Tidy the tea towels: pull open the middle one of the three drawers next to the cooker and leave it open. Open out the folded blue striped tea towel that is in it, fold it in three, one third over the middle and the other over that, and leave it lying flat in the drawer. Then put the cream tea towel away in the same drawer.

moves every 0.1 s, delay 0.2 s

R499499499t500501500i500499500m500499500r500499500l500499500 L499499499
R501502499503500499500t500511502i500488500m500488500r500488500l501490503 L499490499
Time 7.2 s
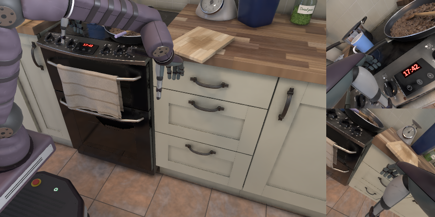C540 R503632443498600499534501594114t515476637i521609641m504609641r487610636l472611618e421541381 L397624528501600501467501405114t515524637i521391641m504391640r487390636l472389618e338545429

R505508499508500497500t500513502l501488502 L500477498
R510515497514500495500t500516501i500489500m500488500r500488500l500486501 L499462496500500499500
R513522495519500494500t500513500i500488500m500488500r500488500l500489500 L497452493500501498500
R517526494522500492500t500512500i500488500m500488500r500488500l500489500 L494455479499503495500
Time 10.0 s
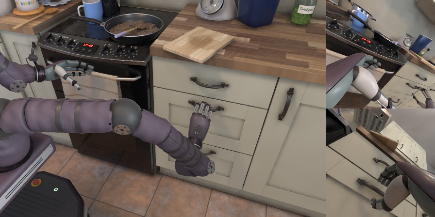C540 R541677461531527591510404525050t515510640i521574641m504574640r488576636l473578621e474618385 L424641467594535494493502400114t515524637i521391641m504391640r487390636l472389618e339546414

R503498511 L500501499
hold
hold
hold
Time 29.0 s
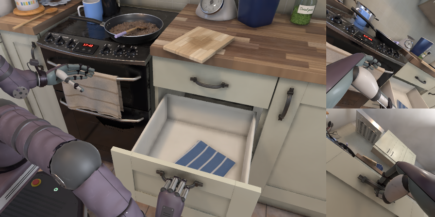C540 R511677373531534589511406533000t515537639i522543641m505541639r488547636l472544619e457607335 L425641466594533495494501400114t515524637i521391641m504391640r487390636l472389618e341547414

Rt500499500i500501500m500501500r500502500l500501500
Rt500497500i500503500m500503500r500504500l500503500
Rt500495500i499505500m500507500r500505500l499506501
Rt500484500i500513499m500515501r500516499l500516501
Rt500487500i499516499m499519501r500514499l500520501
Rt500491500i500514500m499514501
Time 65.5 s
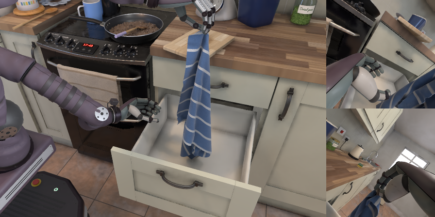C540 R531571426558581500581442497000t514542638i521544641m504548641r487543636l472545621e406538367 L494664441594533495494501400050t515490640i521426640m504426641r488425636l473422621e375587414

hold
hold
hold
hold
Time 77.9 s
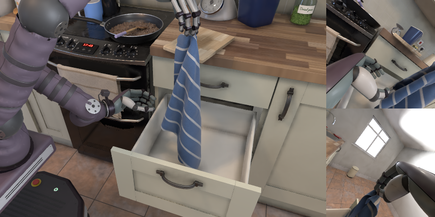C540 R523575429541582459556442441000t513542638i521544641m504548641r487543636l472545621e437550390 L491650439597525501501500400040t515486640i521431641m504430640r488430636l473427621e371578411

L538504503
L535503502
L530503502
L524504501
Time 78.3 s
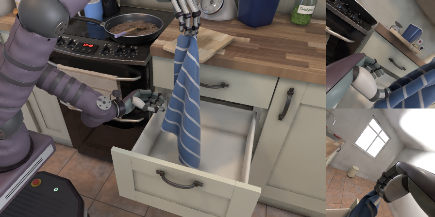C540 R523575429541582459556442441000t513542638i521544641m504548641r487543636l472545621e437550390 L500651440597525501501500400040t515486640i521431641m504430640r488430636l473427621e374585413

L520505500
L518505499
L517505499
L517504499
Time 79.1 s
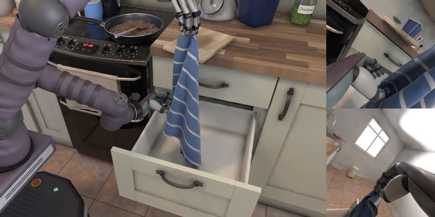C540 R523575429541582459556442441000t513542638i521544641m504548641r487543636l472545621e437550390 L515654440597526501501500400040t515486640i521431641m504430640r488430636l473427621e380603417

hold
hold
L499499500
hold
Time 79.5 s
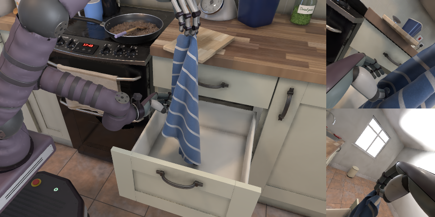C540 R523575429541582459556442441000t513542638i521544641m504548641r487543636l472545621e437550390 L515654440597525501501500400040t515486640i521431641m504430640r488430636l473427621e381604417

hold
hold
hold
hold
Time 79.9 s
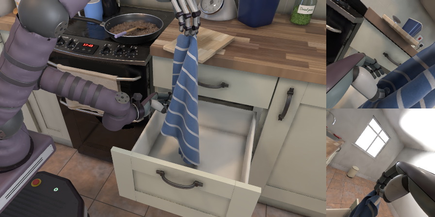C540 R523575429541582459556442441000t513542638i521544641m504548641r487543636l472545621e437550390 L515654440597525501501500400040t515486640i521431641m504430640r488430636l473427621e381604417

hold
hold
hold
hold
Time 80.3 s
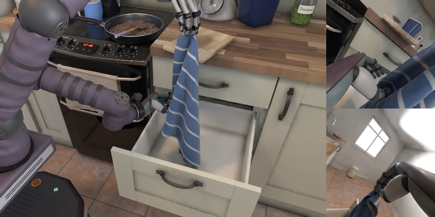C540 R523575429541582459556442441000t513542638i521544641m504548641r487543636l472545621e437550390 L515654440597525501501500400040t515486640i521431641m504430640r488430636l473427621e381604417

hold
hold
hold
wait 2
Lt500495500i500506500m500504501r500505500l500505500
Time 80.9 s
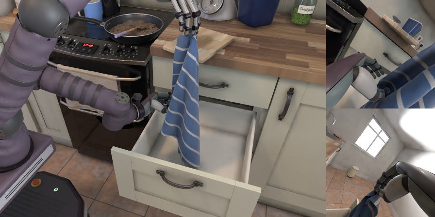C540 R523575429541582459556442441000t513542638i521544641m504548641r487543636l472545621e437550390 L515654440597525501501500400040t515486640i521431641m504430640r488430636l473427621e381604417

Lt500494500
Li500506500m500505500r500505500l500505500
Lt500495500i500506500m500506500r500505500l500505500
Lt500496500i500506500m500506500r500505500l500505500
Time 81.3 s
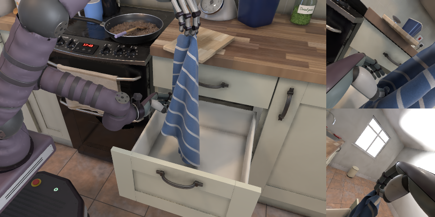C540 R523575429541582459556442441000t513542638i521544641m504548641r487543636l472545621e437550390 L515654440597525501501500400032t515482640i521436641m504433641r488434636l473431621e381604417

Lt500495500i500506500m500506500r500505500l500505500
Lt500495500i500506500m500506500r500505500l500505500
Lt500495500i500506500m500506500r500505500l500505500
Lt500495500i500506500m500506500r500505500l500505500
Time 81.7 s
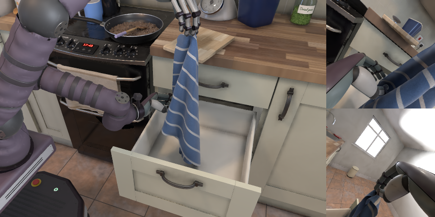C540 R523575429541582459556442441000t513542638i521544641m504548641r487543636l472545621e437550390 L515654440597525501501500400018t515475640i521444641m504442641r488441636l473438621e381604417

Lt500495499i500506499m500506499r500505500l500505500
Lt500494499i500506499m500506499r500505500l500505500
Lt500495500i500506500m500505500r500505500l500505500
Li500505500m500505500r500505500l500505500
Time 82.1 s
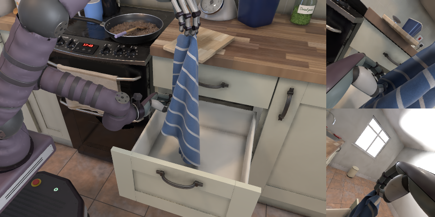C540 R523575429541582459556442441000t513542638i521544641m504548641r487543636l472545621e437550390 L515654440597525501501500400005t515470640i521451641m504449641r488447636l473444621e381604417

Lt500496500m500505500r500505500l500505500
Lt500493500m500505500r500505500l500505500
Lt501492498i499505498m500501499r500504500l500505500
Lt502479493i498513494m500505497
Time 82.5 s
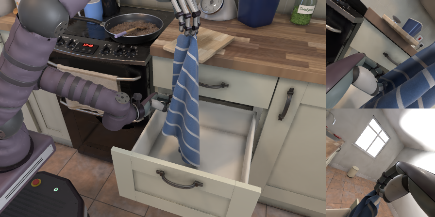C540 R523575429541582459556442441000t513542638i521544641m504548641r487543636l472545621e437550390 L515654440597525501501500400000t515467640i522455642m504456641r487454636l473451621e381604417

Lt503468486i496519490m501509495
Lt504465484i495521489m501510495
Li494520489
hold
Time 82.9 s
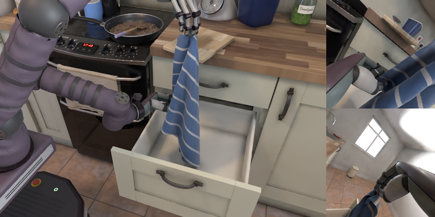C540 R523575429541582459556442441000t513542638i521544641m504548641r487543636l472545621e437550390 L515654440597525501501500400000t516465640i523456642m505458640r487457636l473455621e381604417

hold
hold
hold
hold
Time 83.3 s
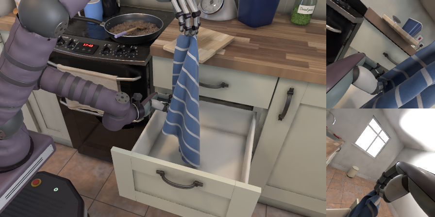C540 R523575429541582459556442441000t513542638i521544641m504548641r487543636l472545621e437550390 L515654440597525501501500400000t516464640i523455642m505458640r487457636l473455621e381604417

hold
hold
hold
hold
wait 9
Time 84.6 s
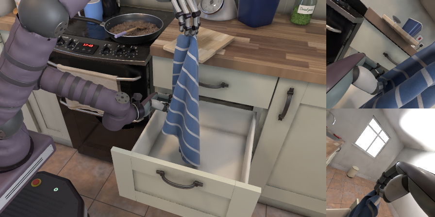C540 R523575429541582459556442441000t513542638i521544641m504548641r487543636l472545621e437550390 L515654440597525501501500400000t516464640i523455642m505458640r487457636l473455621e381604417

hold
hold
hold
hold
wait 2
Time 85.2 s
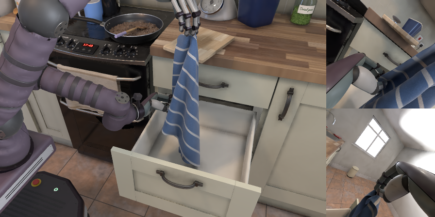C540 R523575429541582459556442441000t513542638i521544641m504548641r487543636l472545621e437550390 L515654440597525501501500400000t516464640i523455642m505458640r487457636l473455621e381604417

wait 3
R504497495 L494495498501502500500
R509496490500499499500 L489491496502503500500
R513495484500497499500 L485487494503504501500
R515495481499496499500 L482484494504505501500
R517496480499496499500 L479482495505505502500e488466491
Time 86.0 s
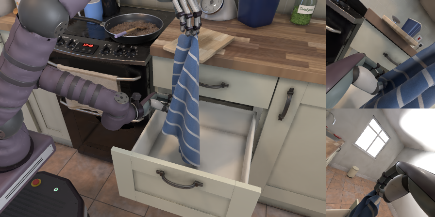C540 R524574428541581459556442441000t513542638i521544641m504548641r487543636l472545621e437550389 L514654440597525500499501400000t516464640i523455642m505458640r487457636l473455621e380602417

R520498479499496499500 L478479494505506502500
R521498478500495499500 L477476493505507502500
R521498476500495499500 L476473492505507502500
R521498475500494499500 L476471490506508503500
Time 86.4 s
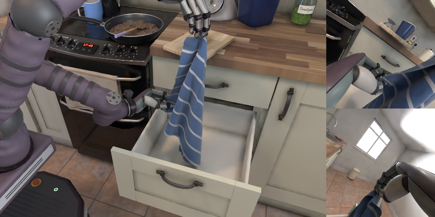C540 R530574422544581460558441444000t513542638i521544641m504548641r487543636l472545621e434548386 L509649437596527495494505400000t516464640i523455642m505458640r487457636l473455621e377591414

R521499474500494499500 L475469489507508503500
R521501474499494499500 L475467488507508503500
R521503474499494499500 L475465487507508503500
R520505473499494499500 L477463486507508503500
